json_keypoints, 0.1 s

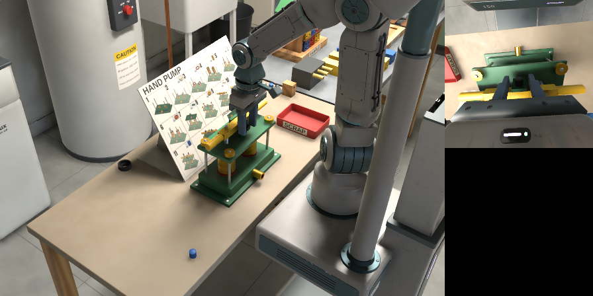R 346 17 183, -1 -1 -100, -5 100 -1, 40. Base. Camera -292 920 965, 49 -61 -61, -78 -63 0
{"arm": {"points": [346.8, 18.2, 303.1, 347.5, -12.7, 183.3, 344.7, 47.5, 182.9]}, "base": [0.0, 0.0, 0.000]}

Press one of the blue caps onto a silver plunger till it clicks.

{"arm": {"points": [331.5, 22.7, 313.0, 334.6, -7.5, 193.1, 328.7, 52.5, 193.0]}}
